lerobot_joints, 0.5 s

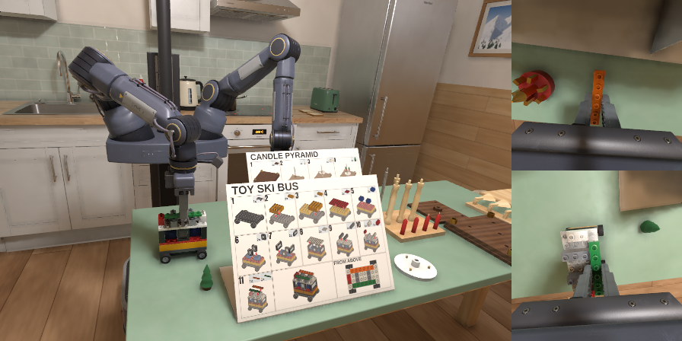R joints -4 73 30 61 -54 68 -41, 589 -7 903, 0 -1 -100, 100 -6 0, 15. L joints 27 44 -8 114 -48 16 15, 357 369 811, 0 0 -100, 3 -100 0, 15. Torso joints 596. Base. Camera 1327 -91 1298, -88 34 -34, 33 94 6
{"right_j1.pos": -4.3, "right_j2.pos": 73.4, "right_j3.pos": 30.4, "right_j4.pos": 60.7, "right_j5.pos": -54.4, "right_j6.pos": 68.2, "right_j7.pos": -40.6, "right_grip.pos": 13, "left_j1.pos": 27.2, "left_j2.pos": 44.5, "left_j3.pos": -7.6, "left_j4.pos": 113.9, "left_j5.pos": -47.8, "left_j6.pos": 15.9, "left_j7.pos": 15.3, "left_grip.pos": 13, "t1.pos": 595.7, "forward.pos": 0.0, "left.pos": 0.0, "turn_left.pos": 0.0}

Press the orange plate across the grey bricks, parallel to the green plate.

{"right_j1.pos": -3.9, "right_j2.pos": 73.8, "right_j3.pos": 30.1, "right_j4.pos": 61.3, "right_j5.pos": -54.7, "right_j6.pos": 66.9, "right_j7.pos": -40.7, "right_grip.pos": 0, "left_j1.pos": 26.5, "left_j2.pos": 29.1, "left_j3.pos": 7.8, "left_j4.pos": 122.7, "left_j5.pos": -49.4, "left_j6.pos": 30.4, "left_j7.pos": -10.6, "left_grip.pos": 0, "t1.pos": 595.7, "forward.pos": 0.0, "left.pos": 0.0, "turn_left.pos": 0.0}
